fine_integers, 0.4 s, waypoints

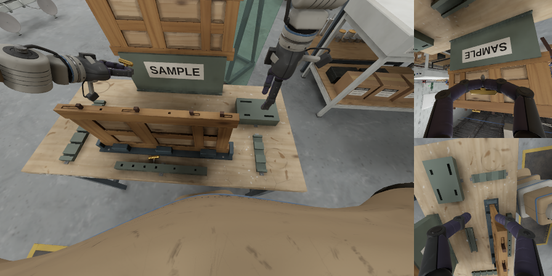R 384 -217 309, 0 0 -100, -93 37 0, 45, tips 0 -31 146, 0 30 146. L 569 201 311, 72 -46 -52, 55 84 2, 0, tips 0 8 130, 0 -8 131. Base. Camera 112 -7 609, 47 -7 -88, -13 -99 0
38373,-21717,30904,17694,-25957,-69,4469,0,-3095,14560,0,3034,14623,56908,20112,31141,6245,20437,-3209,0,0,832,12990,0,-803,13096,0,0,0

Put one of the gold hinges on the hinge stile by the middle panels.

37419,-21705,31268,17746,-25999,9,4494,0,-3147,14558,0,3103,14615,56018,20082,31725,6242,20346,-3186,0,0,-573,11988,0,1592,11000,-6363,-1119,1667
